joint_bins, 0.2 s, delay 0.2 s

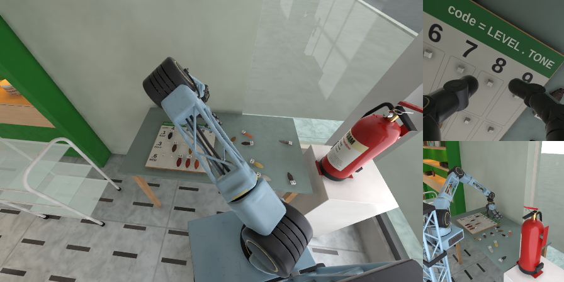R joints -30 60 -39 88 46 49 58, 806 69 78, 0 0 -100, 10 -99 0, 38, tips 0 -32 176, 30 124 157, 0 30 178, -30 124 157. Torso joints 570. Camera 14 187 915, 61 -14 -78, -23 -97 0

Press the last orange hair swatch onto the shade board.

145 123 134 134 121 122 93 65 128 128 128 128 128 128 128 128 128 128 128 128 128
